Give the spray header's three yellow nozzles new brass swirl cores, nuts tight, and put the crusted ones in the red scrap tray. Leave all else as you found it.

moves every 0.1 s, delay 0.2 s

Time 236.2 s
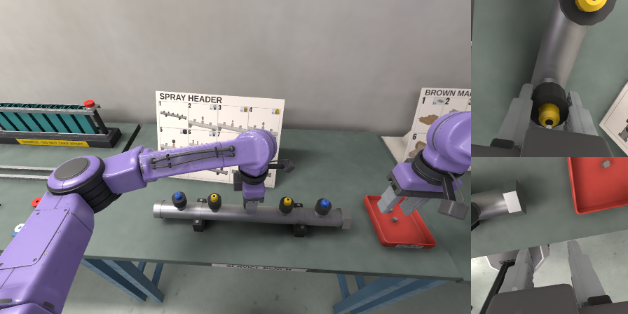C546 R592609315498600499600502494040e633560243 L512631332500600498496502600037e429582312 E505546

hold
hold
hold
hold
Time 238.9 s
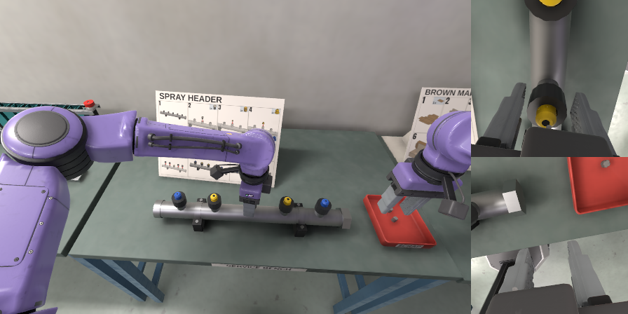C546 R591609315498600499600502494040e633560243 L509630331500600502499502400052e434551309 E505546

L500499501500429500500
L500500500500428500500e515476489
L499499501500428500500
L499500500500428500500
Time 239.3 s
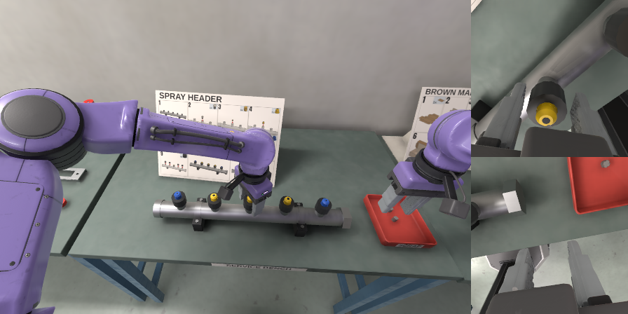C546 R591609315498600499600502494040e633560243 L510630330498600501575503434052e438543305 E505546

L500499500500429500500e519476486
L500499500500429500500
L500499500500429500500
L500500500500429500500e522479483
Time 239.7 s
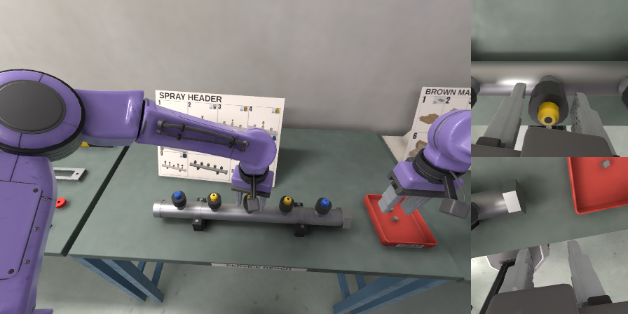C546 R591609315498600499600502494040e633560243 L511630329497600500600503504052e444535301 E505546

L500500501500428500500
L500500500500428500500
L499499501500428500500e525484480
L499499500501429500500
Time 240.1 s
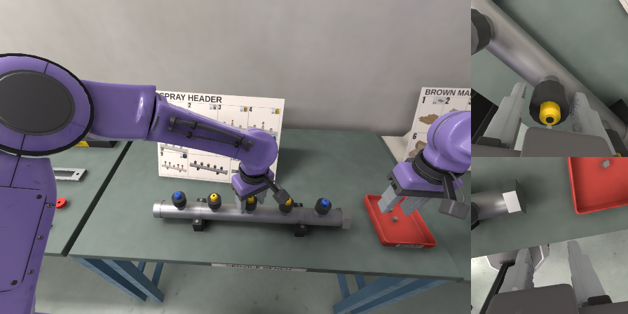C546 R591609315498600499600502494040e633560243 L512631330498600498569503572052e451529296 E505546

L499499500501431500500e524488480
L500500500501440500500
L500500500500451500500
L500500500500469500500
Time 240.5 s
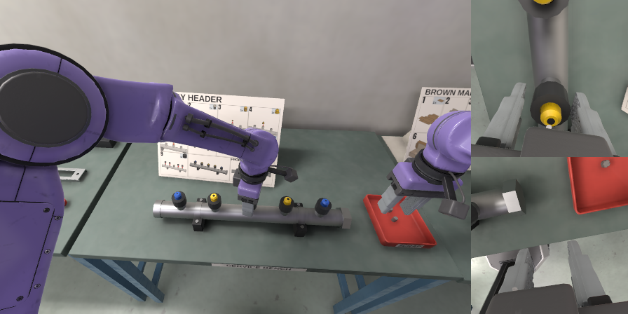C546 R591609315498600499600502494040e633560243 L512630331500600498510502599052e459524289 E505546

L500499501500483500500
hold
hold
hold
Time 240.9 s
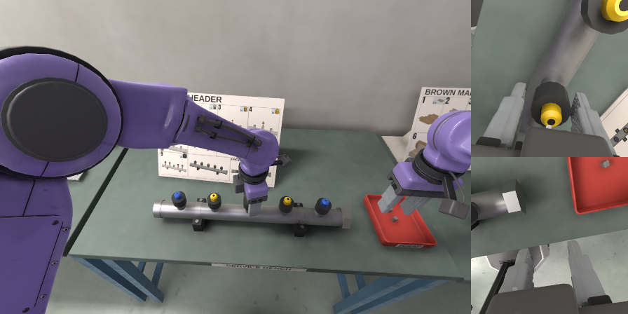C546 R591609315498600499600502494040e632560243 L512630332501600498475502597052e462524287 E505546

hold
L500500499500501500460
L500500499500500500460
L500500499500500500463
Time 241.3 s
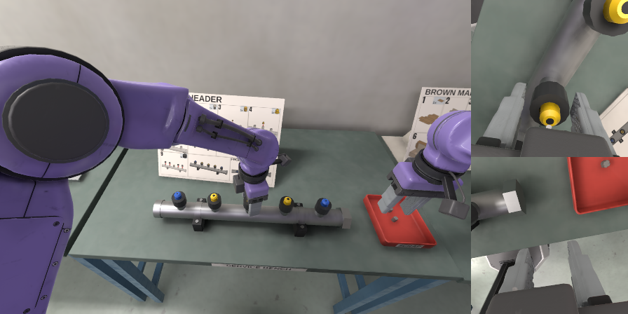C546 R591609315498600499600502494040e633560243 L512630332501600498474502597037e462524287 E505546

hold
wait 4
L500500499500510500500
L500500499500521500500
L500500499500537500500e484505512
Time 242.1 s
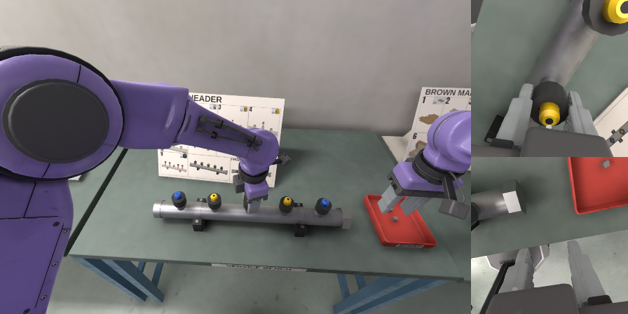C546 R591609315498600499600502494040e633560243 L512630332501600498475502597037e462524287 E505546

L500500499500549500500
L500500499500557500500
L500500499500561500500e475512520
L500500499500563500500
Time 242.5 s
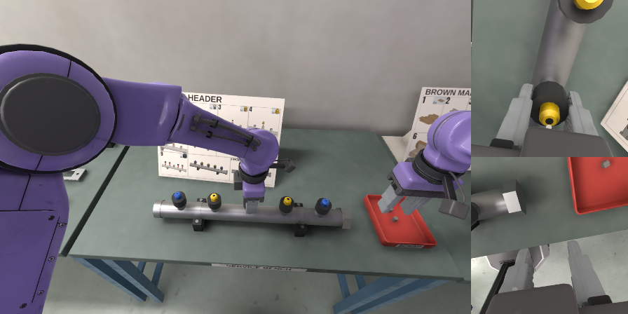C546 R591609315498600499600502494040e633560242 L512630331500600498512502599037e457525290 E505546

L500500499499564500500
L500501499499564500500e475518519
L500501499499564500500
L500501499499564500500e477521518
